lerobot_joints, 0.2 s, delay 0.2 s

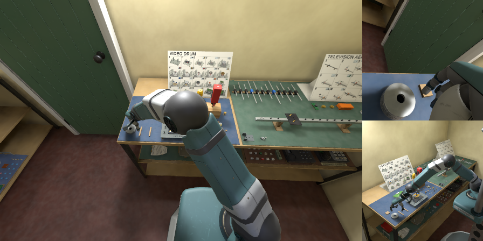R joints -53 45 91 6 4, 440 537 51, -2 4 -100, 64 77 1, 47, tips 15 5 123, 15 89 124, 6 43 74. Torso joints 571. Base. Head 10 53. Camera 13 186 729, 59 11 -80, 18 -98 0
{"j1.pos": -53.1, "j2.pos": 44.6, "j3.pos": 91.0, "j4.pos": 6.5, "j5.pos": 4.0, "grip.pos": 49, "thumb_x.pos": 15.0, "thumb_y.pos": 4.5, "thumb_z.pos": 122.8, "index_x.pos": 15.2, "index_y.pos": 89.3, "index_z.pos": 123.7, "middle_x.pos": 5.8, "middle_y.pos": 43.3, "middle_z.pos": 74.1, "t1.pos": 571.4, "forward.pos": 0.0, "left.pos": 0.0, "turn_left.pos": 0.0, "pan.pos": 10.1, "tilt.pos": 52.9}

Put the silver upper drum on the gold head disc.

{"j1.pos": -54.7, "j2.pos": 48.0, "j3.pos": 86.3, "j4.pos": 8.1, "j5.pos": 0.0, "grip.pos": 49, "thumb_x.pos": 14.6, "thumb_y.pos": 4.1, "thumb_z.pos": 122.8, "index_x.pos": 15.2, "index_y.pos": 89.3, "index_z.pos": 123.7, "middle_x.pos": 6.5, "middle_y.pos": 43.4, "middle_z.pos": 73.7, "t1.pos": 571.5, "forward.pos": 0.0, "left.pos": 0.0, "turn_left.pos": 0.0, "pan.pos": 10.0, "tilt.pos": 52.9}
